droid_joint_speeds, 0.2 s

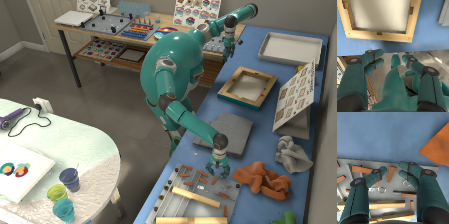R joints 98 83 -94 63 -71 72 163, 546 -540 833, 0 -1 -100, 97 26 0, 25, tips 0 -22 146, 12 21 147, -12 21 147. L joints 122 71 -57 136 -56 97 7, 293 137 1052, 0 1 -100, -1 -100 -1, 40, tips 0 29 146, 12 -28 147, -12 -28 147. Torso joints 413. Base. Camera 857 -1352 2027, -43 61 -67, 85 53 -7

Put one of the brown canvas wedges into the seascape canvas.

[-0.04, -0.01, 0.00, 0.00, 0.01, -0.05, 0.00, 0.79, 0.000, 0.000, 0.000, 0.000, 0.000, 0.000, 0.000, 0.000, 0.000, 0.00, 0.00, 0.00, 0.00, 0.00, 0.00, 0.00, 0.68, 0.000, 0.000, 0.000, 0.000, 0.000, 0.000, 0.000, 0.000, 0.000, 0.000, 0.000, 0.000, 0.00]
